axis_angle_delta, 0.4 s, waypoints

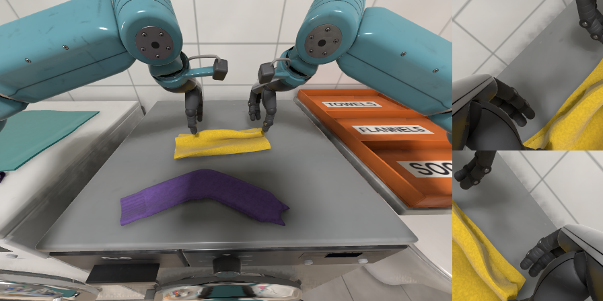R 637 -90 61, 1 0 -100, 95 30 0, 44, tips 15 17 124, 21 76 125, 4 76 125. L 624 77 64, 0 0 -100, -100 0 0, 43, tips 15 -18 124, 21 -76 125, 4 -76 125. Base. Head 0 40. Camera 283 0 259, 76 0 -65, 0 -100 0

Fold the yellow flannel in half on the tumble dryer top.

right position: -0.3 0.2 -3.7; rotation: -0.06 0.67 -0.74 0.7; thumb: 0.0 0.0 0.0; index: 0.0 -0.1 0.0; middle: 0.1 0.0 0.0
left position: 0.8 -1.1 -4.1; rotation: 0.00 0.00 -1.00 0.5; gripper: 4.3; thumb: 0.0 0.1 0.0; index: 0.0 0.0 0.0; middle: 0.0 0.0 0.0
base: 0.0 0.0 0.0
head: 0.1 0.0
